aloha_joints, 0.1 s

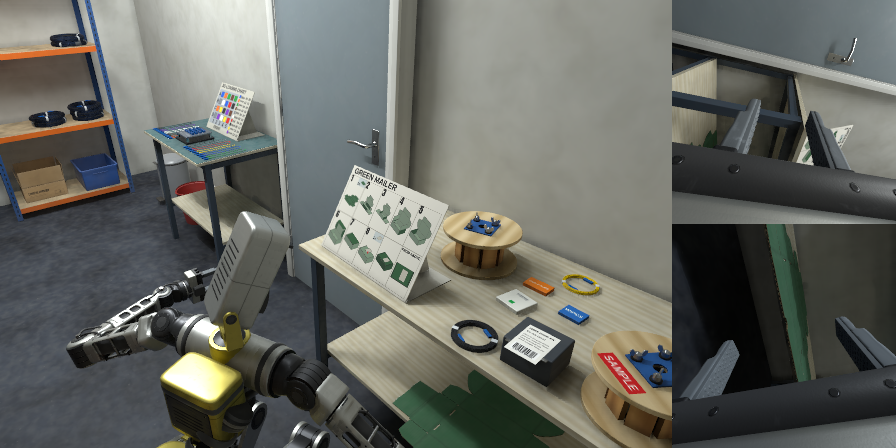R joints -4 63 -89 81 100 88 73, 225 -445 323, 97 -17 -15, 15 -3 99, 105. L joints -52 57 47 120 -26 20 4, 419 394 684, 91 -41 0, 0 0 100, 50. Torso joints 34. Base. Camera -616 -690 1620, 77 45 -46, 49 -87 -2
[-0.912, 0.995, 0.822, 2.089, -0.450, 0.350, 0.075, 0.45, -0.077, 1.100, -1.551, 1.408, 1.749, 1.528, 1.278, 0.95, 0.034, 0.000, 0.000, 0.000]

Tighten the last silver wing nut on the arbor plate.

[-0.913, 0.995, 0.823, 2.089, -0.450, 0.350, 0.075, 0.45, -0.096, 1.128, -1.562, 1.422, 1.734, 1.532, 1.292, 0.95, 0.034, 0.000, 0.000, 0.000]
